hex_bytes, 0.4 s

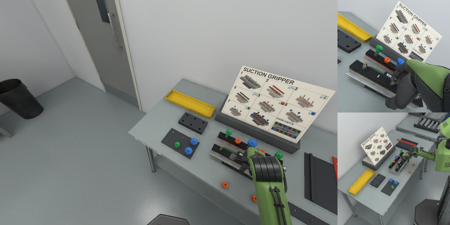R 325 595 236, 0 100 0, 61 0 79, 44, tips 14 17 125, 24 76 126, 6 76 126, -10 40 66. Base. Camera 1597, 0 74 67, 100 0 0

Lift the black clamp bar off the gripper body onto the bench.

7C09C58C97F87A181F899800800800800800800800800800800800800800800800
